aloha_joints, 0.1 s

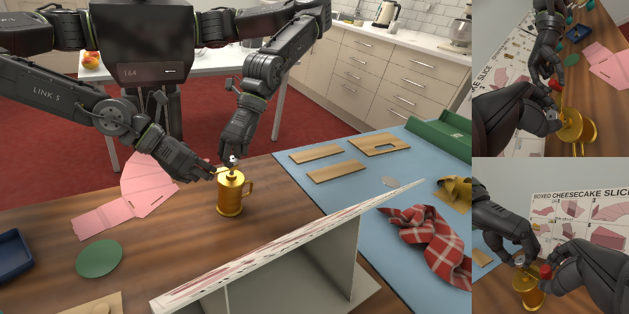R joints 100 29 -114 101 71 -15 86, 524 65 957, -23 67 -71, 95 32 0, 24, tips 13 21 105, 20 58 106, 5 57 105, -8 34 56, -18 33 50. L joints 116 48 -123 111 95 -37 10, 511 128 959, -1 3 -100, -64 77 3, 16, tips 14 -25 104, 20 -52 105, 5 -55 105, -8 -33 50, -18 -33 45. Torso joints 680. Base. Camera 957 -46 1316, -74 31 -59, 34 94 7
[2.020, 0.836, -2.142, 1.934, 1.661, -0.649, 0.171, 0.20, 0.014, -0.025, 0.104, 0.020, -0.052, 0.105, 0.005, -0.055, 0.105, -0.008, -0.033, 0.050, -0.018, -0.033, 0.045, 1.738, 0.513, -1.993, 1.767, 1.235, -0.264, 1.502, 0.30, 0.013, 0.021, 0.105, 0.020, 0.058, 0.106, 0.005, 0.057, 0.105, -0.008, 0.034, 0.056, -0.018, 0.033, 0.050, 0.680, 0.000, 0.000, 0.000]

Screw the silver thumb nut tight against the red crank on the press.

[1.786, 0.821, -1.878, 1.676, 2.164, -0.928, -0.832, 0.02, 0.014, -0.039, 0.100, 0.018, -0.044, 0.103, 0.005, -0.047, 0.102, -0.008, -0.034, 0.049, -0.018, -0.034, 0.044, 1.739, 0.511, -1.996, 1.764, 1.242, -0.261, 1.497, 0.30, 0.013, 0.021, 0.104, 0.020, 0.058, 0.106, 0.005, 0.057, 0.106, -0.008, 0.034, 0.056, -0.018, 0.033, 0.050, 0.680, 0.000, 0.000, 0.000]
